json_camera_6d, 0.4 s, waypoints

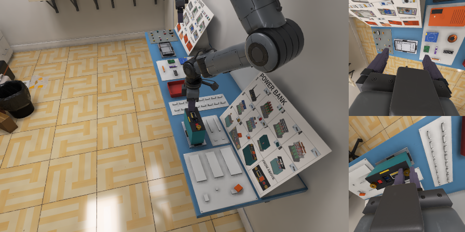R 76 -42 966, 0 68 73, 4 -73 68, 18. L 32 -591 1247, 4 38 93, 4 92 -38, 94. Base. Camera 1622, 0 -68 -73
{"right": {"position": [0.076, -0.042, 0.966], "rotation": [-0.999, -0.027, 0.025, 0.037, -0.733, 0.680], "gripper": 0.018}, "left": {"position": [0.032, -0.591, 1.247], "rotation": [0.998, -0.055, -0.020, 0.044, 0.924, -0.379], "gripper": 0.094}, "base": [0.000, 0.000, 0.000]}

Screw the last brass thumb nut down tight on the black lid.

{"right": {"position": [0.076, -0.042, 0.966], "rotation": [-0.947, -0.235, 0.220, 0.322, -0.695, 0.643], "gripper": 0.011}, "left": {"position": [0.032, -0.591, 1.247], "rotation": [0.998, -0.055, -0.020, 0.044, 0.924, -0.379], "gripper": 0.094}, "base": [0.000, 0.000, 0.000]}
